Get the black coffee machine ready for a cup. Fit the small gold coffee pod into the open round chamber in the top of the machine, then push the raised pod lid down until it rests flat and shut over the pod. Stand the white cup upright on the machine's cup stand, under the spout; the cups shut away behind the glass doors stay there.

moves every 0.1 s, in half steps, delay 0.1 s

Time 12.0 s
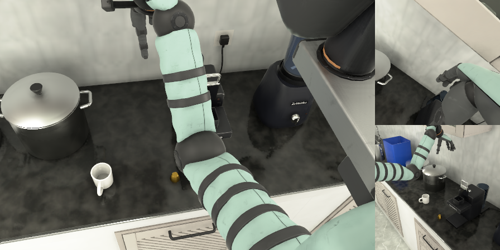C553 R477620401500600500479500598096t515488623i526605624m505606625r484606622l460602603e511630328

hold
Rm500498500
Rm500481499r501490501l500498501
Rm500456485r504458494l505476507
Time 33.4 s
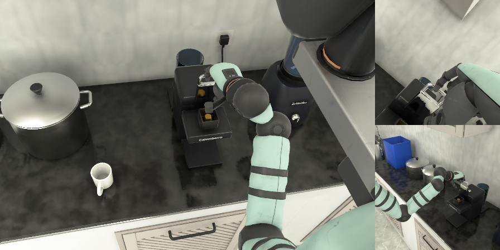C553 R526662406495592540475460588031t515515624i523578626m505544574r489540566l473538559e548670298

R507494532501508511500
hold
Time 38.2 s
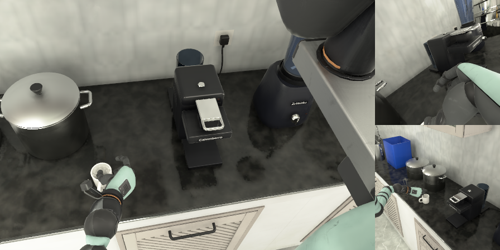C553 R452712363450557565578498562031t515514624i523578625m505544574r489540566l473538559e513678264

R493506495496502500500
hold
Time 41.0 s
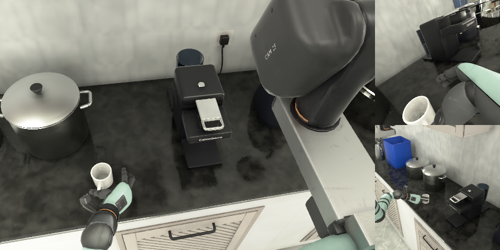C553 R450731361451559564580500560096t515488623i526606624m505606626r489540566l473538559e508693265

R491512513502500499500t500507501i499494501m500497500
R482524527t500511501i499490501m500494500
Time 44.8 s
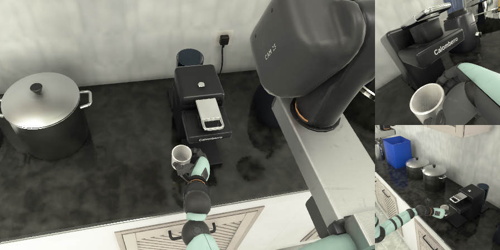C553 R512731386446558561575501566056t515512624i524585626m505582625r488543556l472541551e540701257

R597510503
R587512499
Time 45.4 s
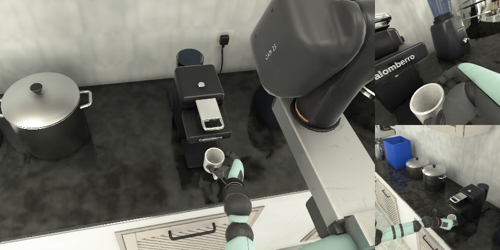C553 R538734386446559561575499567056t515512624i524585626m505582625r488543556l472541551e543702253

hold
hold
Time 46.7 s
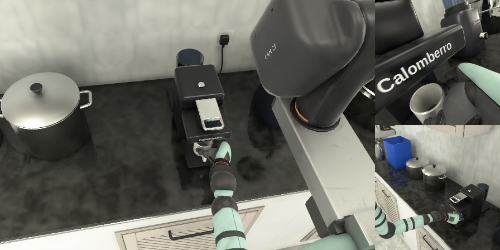C553 R529738405446559561575499567056t515512624i524585626m505582625r488543556l472541551e541699273

R499502498
hold
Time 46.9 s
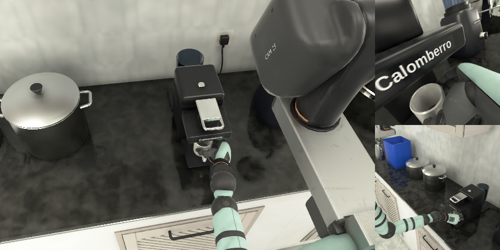C553 R529738405446559561575499567056t515512625i524585626m505582625r488543556l472541551e541699273

Rt502525495i499485498m500490498
Rt501509500i500495500m500496500
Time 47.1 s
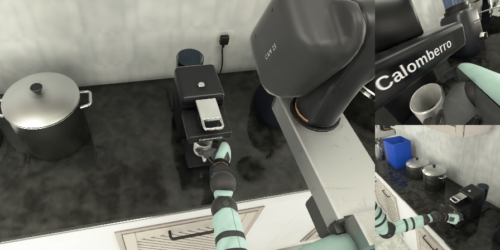C553 R529738405446559561575499567058t515511625i524585625m505582625r488543556l472541551e541699273

Rt500499500i500501500m500501500
hold
Ri500501500m500501500
R500502500t500499500
Rt500497500i500502500m500503500
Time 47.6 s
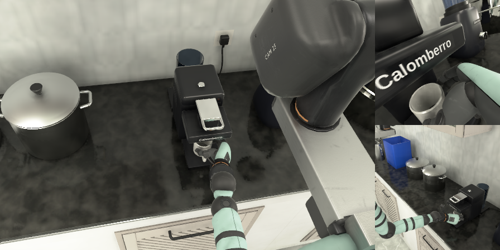C553 R529738405446559561575499567060t516510625i524587625m505584625r488543556l472541551e541699273

Rt500492500i501507500m500507500r500499503l500499502
Rt500491500i501510500m500510500r500499505l501498505
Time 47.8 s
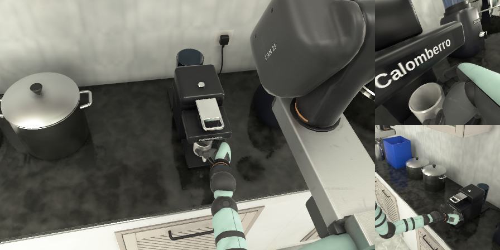C553 R529738405446559561575500567062t515509625i524587626m505584625r488543556l472541551e541699273

Rt500490500i501510500m500510500r500499505l501498506
Rt500493500i501508500m500508500r500499505l500498505
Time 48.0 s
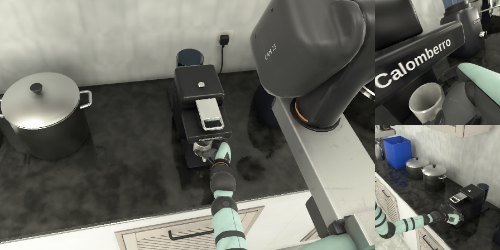C553 R529738405446559561575500567074t515503625i525594626m505590625r488542558l472539553e541699273

Ri500503500m500504500r500499505l500499503
R503498496m500501500r500499504l500500502
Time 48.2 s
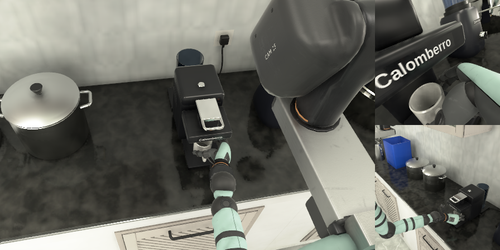C553 R529738405446559561575500567085t515498625i525600626m505596625r488541562l473538557e541699273

R514484484i500498500
R527472469i500498500l500500501
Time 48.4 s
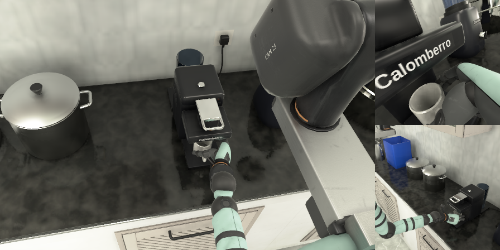C553 R529738405446559561575499567087t515496625i525600626m505597625r489541565l473538559e541699272

R536472451500498500500i500497500
R538476437r500500501
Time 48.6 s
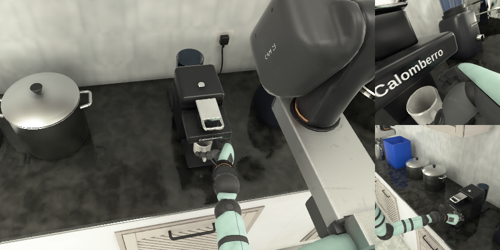C553 R532735401446559561575499567087t515496625i525599626m505597625r489540565l473538559e542700268

R537486426
R531496427
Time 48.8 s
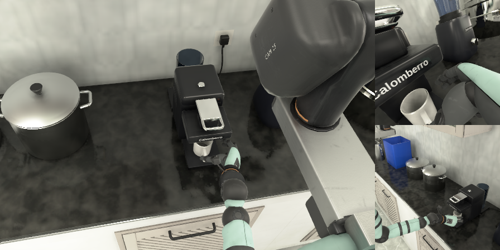C553 R536732394446559560574499567086t515496625i525597626m505597625r489540566l473538559e543701261

R522502437
R517502454
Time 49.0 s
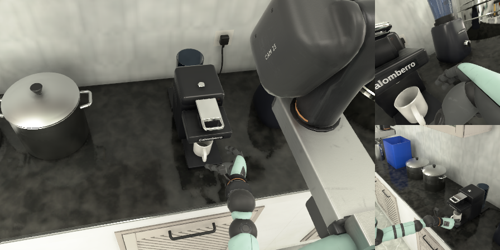C553 R540732386446559560574499567086t515496625i525597626m505597625r489540566l473538559e544702253

R508502476
hold
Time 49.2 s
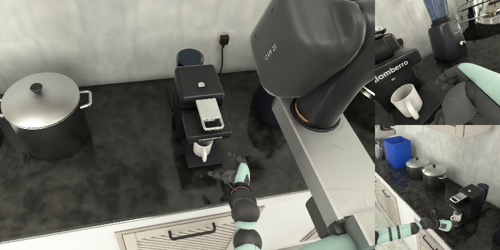C553 R541732380446559560574499567086t515496625i525597626m505597625r489540566l473538559e543702247

hold
R500500500
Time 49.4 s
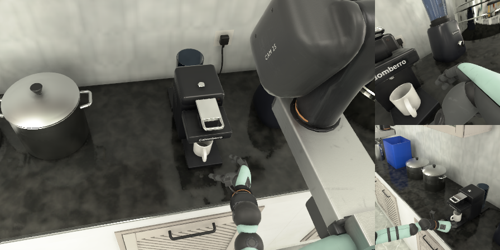C553 R542732379446559560574499567086t515496625i525597626m505597625r489540566l473538559e543702246

hold
hold
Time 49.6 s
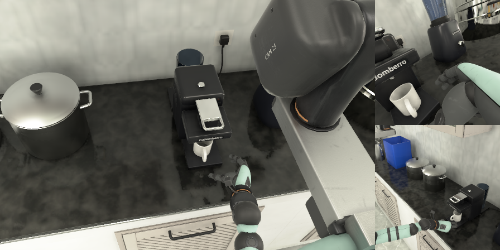C553 R542732379446559560574499567086t515496625i525597626m505597625r489540566l473538559e543702246

hold
hold
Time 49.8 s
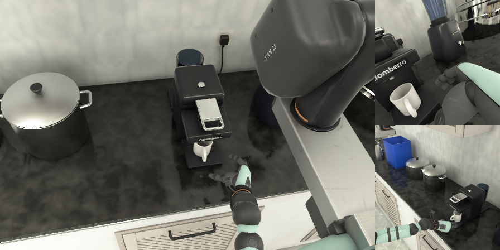C553 R542732379446559560574499567086t515496625i525597626m505597625r489540566l473538559e543702246

hold
hold
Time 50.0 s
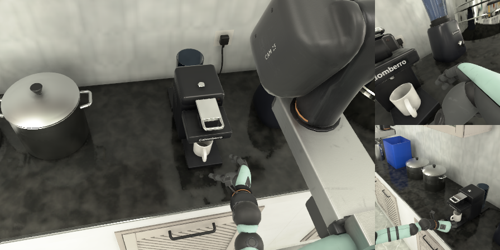C553 R542732379446559560574499567086t515496625i525597626m505597625r489540566l473538559e543702246

hold
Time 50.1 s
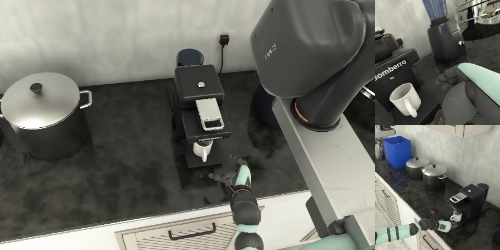C553 R542732379446559560574499567086t515496625i525597626m505597625r489540566l473538559e543702246

hold
hold
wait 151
done
